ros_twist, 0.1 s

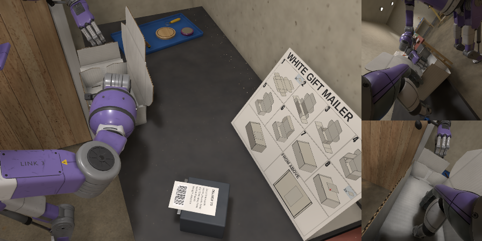R 341 271 837, -7 0 -100, -1 100 0, 52, tips 14 11 124, 21 78 125, 4 77 124, -12 81 122. L 287 540 942, 36 -5 -93, -20 97 -13, 57, tips 15 -11 124, 21 -83 125, 4 -82 125, -13 -83 122. Base. Camera 437 -520 1615, 11 67 -74, 99 -16 0

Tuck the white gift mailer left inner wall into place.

right_twist: {linear: {x: 0.000, y: 0.000, z: 0.000}, angular: {x: 0.00, y: 0.00, z: 0.00}}
right_gripper: {position: 0.050}
right_thumb: {thumb_x: 0.000, thumb_y: 0.000, thumb_z: 0.000}
right_index: {index_x: 0.000, index_y: 0.000, index_z: 0.000}
right_middle: {middle_x: 0.000, middle_y: 0.000, middle_z: 0.000}
right_ring: {ring_x: 0.000, ring_y: 0.000, ring_z: 0.000}
left_twist: {linear: {x: 0.030, y: -0.129, z: 0.014}, angular: {x: -0.28, y: -0.09, z: 0.02}}
left_gripper: {position: 0.060}
left_thumb: {thumb_x: 0.000, thumb_y: 0.000, thumb_z: 0.000}
left_index: {index_x: -0.005, index_y: -0.010, index_z: 0.001}
left_middle: {middle_x: 0.000, middle_y: 0.000, middle_z: 0.000}
left_ring: {ring_x: 0.000, ring_y: 0.000, ring_z: 0.000}
cmd_vel: {linear: {x: 0.000, y: 0.000}, angular: {z: 0.00}}
